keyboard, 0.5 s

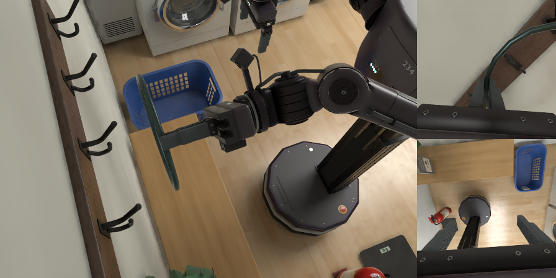R 125 733 641, 0 100 0, -35 0 94, 110. L -56 489 217, -94 0 -35, -21 82 53, 9. Camera 1697, 1 91 41, 100 -1 0

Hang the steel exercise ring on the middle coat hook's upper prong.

L> a11 s4 x9
